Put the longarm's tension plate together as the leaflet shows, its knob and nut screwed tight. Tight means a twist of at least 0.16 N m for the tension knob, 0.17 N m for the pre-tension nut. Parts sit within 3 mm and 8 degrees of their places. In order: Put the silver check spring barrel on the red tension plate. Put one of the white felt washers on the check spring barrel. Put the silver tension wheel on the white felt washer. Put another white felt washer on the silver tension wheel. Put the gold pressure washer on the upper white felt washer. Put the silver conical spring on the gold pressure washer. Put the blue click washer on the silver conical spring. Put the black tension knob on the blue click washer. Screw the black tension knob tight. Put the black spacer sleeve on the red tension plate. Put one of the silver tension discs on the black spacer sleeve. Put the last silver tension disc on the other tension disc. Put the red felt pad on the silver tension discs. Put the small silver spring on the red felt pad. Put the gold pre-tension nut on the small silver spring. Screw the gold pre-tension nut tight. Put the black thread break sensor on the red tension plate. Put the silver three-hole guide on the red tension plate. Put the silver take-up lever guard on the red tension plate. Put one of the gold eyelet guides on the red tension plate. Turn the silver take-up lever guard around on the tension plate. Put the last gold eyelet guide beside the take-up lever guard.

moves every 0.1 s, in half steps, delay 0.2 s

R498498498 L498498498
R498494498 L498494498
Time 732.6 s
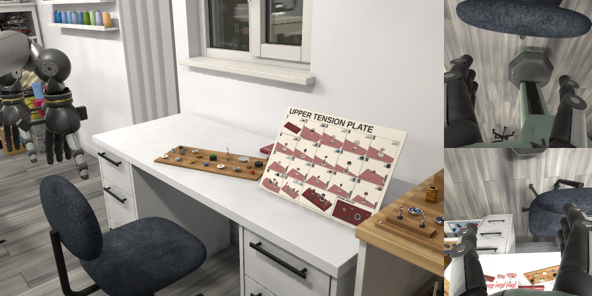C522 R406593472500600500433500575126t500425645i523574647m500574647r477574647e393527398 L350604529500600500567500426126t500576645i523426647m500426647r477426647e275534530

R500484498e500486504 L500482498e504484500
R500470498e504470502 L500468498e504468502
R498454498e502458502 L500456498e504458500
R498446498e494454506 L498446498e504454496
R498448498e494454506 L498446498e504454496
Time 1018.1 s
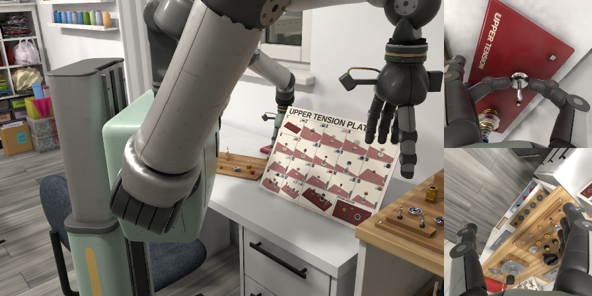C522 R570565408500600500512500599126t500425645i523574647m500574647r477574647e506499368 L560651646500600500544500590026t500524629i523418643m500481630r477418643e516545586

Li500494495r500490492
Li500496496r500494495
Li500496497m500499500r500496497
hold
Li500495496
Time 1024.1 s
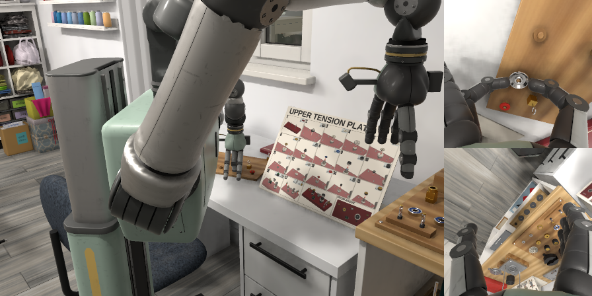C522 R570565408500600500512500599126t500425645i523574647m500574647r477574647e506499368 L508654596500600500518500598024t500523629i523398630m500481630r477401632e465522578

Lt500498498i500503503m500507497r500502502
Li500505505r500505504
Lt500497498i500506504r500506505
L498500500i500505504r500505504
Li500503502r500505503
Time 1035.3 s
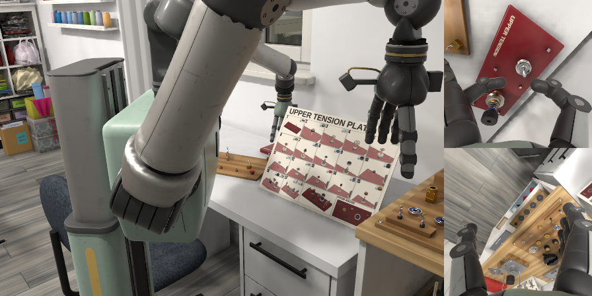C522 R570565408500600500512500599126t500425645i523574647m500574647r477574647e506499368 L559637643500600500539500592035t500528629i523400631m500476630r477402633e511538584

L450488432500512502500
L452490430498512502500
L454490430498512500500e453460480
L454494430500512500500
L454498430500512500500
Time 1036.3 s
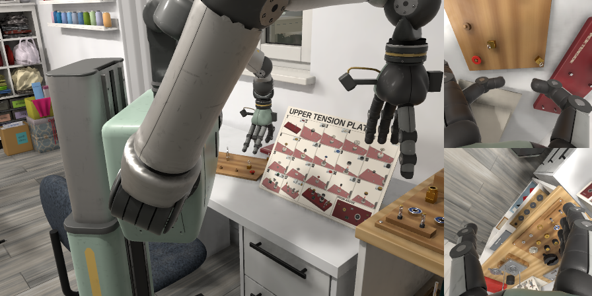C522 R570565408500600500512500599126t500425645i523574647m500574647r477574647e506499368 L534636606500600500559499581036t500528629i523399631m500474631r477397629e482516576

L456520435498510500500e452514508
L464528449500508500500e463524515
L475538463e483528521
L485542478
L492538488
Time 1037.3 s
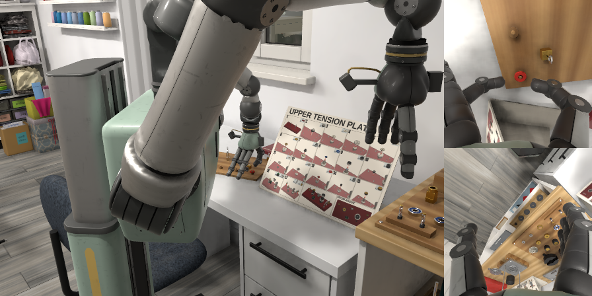C522 R570565408500600500512500599126t500425645i523574647m500574647r477574647e506499368 L521651588500600500566500575036t500527629i523399631m500474631r477397629e471523580

hold
hold
hold
L500500500
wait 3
L500500500
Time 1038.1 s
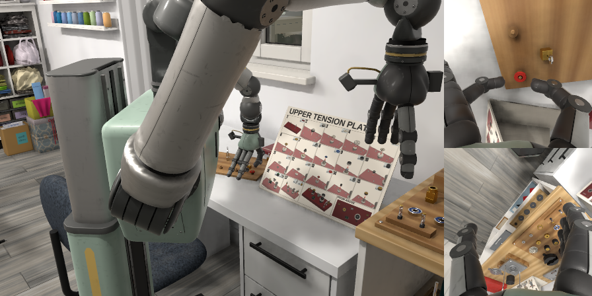C522 R570565408500600500512500599126t500425645i523574647m500574647r477574647e506499368 L522652588500600500566500575036t500527629i523399631m500474631r477397629e471523581

L502504500
L504510500
L504514500
L502512500
L498508498
hold
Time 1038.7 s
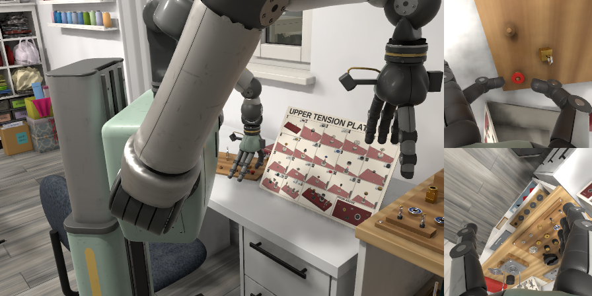C522 R570565408500600500512500599126t500425645i523574647m500574647r477574647e506499368 L523654588500600500566500575036t500527629i523399631m500474631r477397629e473525582

hold
hold
hold
Lt500497500m500504500
Lt500493500m500507500
Lt500490500m500510500
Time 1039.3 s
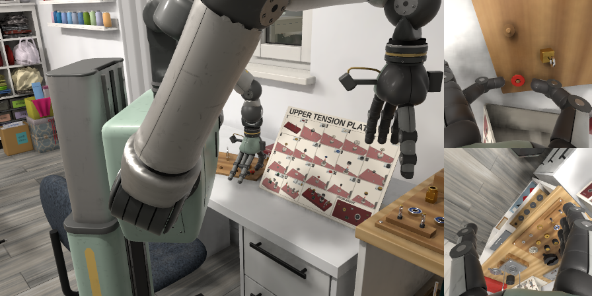C522 R570565408500600500512500599126t500425645i523574647m500574647r477574647e506499368 L523655588500600500566500575036t500527629i523399631m500474631r477397629e473526583

Lt500490500m500511500
Lt500492500m500505500
Lt500494500m500505500
Lt500504499i500499499m500503498r500501501
Lt500503498i500502501m500506496r500505505
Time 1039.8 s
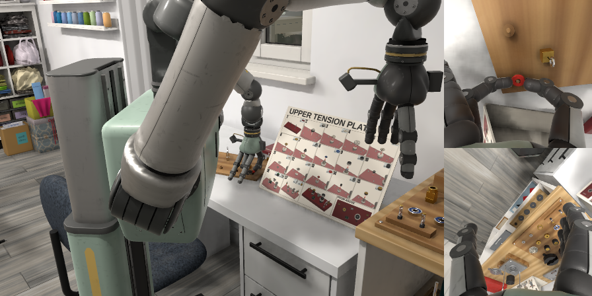C522 R570565408500600500512500599126t500425645i523574647m500574647r477574647e506499368 L523655588500600500566500575015t500517630i523399631m500485631r477397629e473526583

Li500505504r500506505
Lt500498499i500505504m500507498r500506505
Li500503502r500506505
Li500502501r500506505
Lr500506504
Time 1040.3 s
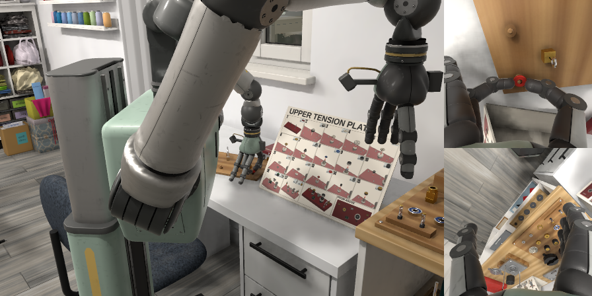C522 R570565408500600500512500599126t500425645i523574647m500574647r477574647e506499368 L523655588500600500566500575014t500519628i523407637m500488630r477403634e473526583

Lr500503502
Li500497498
Lr500503502
hold
hold
hold
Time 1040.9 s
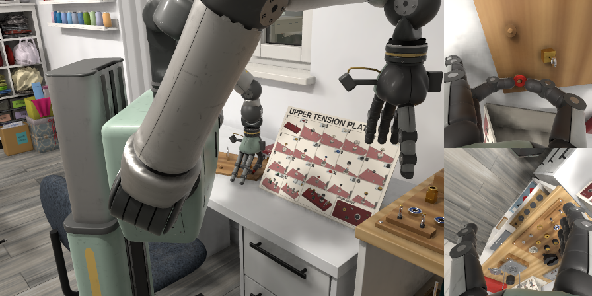C522 R570565408500600500512500599126t500425645i523574647m500574647r477574647e506499368 L523655588500600500566500575013t500519628i523412641m500488630r477410639e473526583

hold
L500498500
L500494500
L500492500
L500488500
L500488498
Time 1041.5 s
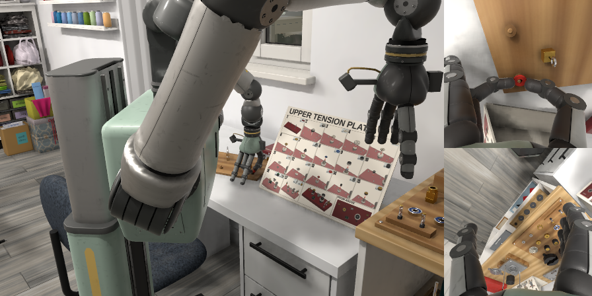C522 R570565408500600500512500599126t500425645i523574647m500574647r477574647e506499368 L523655588500600500566500575013t500519629i523411640m500488630r477412641e473526582

L498488498
L498492498
L498494498
hold
hold
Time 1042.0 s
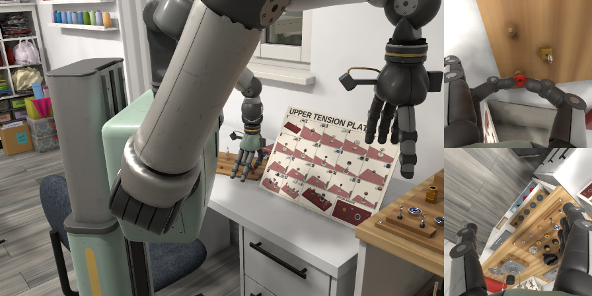C522 R570565408500600500512500599126t500425645i523574647m500574647r477574647e506499368 L523652589500600500566500575013t500519629i523411640m500488630r477412641e472524581

hold
L498490498
L500480498
L502468500
L502460502500498500500
L506452508
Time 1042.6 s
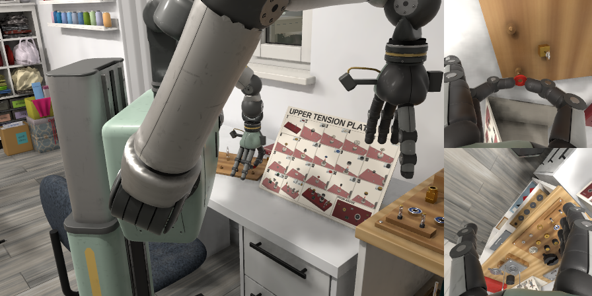C522 R570565408500600500512500599126t500425645i523574647m500574647r477574647e506499368 L523650589500600500566500575013t500519629i523411640m500488630r477412641e471523580

L511450520500496500500
L521456543500492500500
L530468561500490500500
L539474573500488500500
L541476575500488500500
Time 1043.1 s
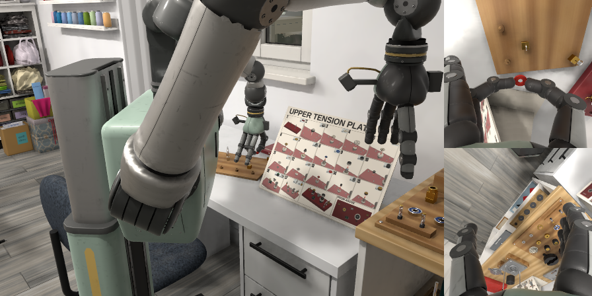C522 R570565408500600500512500599126t500425645i523574647m500574647r477574647e506499368 L527638596500600501562500578013t500519629i523411640m500489630r477412641e470518576

L543478573500488500500
L542480571500488500500
L542486571500488498500
L545492575502488498500
L549500576502488500500
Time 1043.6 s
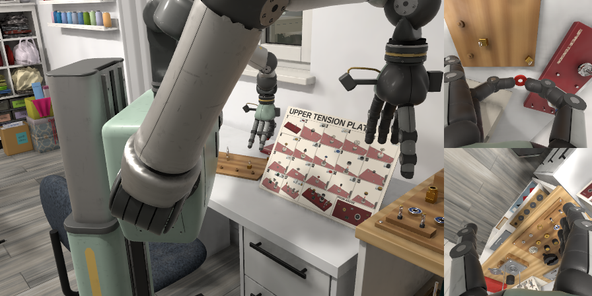C522 R570565408500600500512500599126t500425645i523574647m500574647r477574647e506499368 L539632616499600499553501585013t500519629i523411640m500489630r477412641e481522580

L551506574502488500500
L551508574502488500500
L546508570502488500500
L542508561502490498500
L536510549502492498500
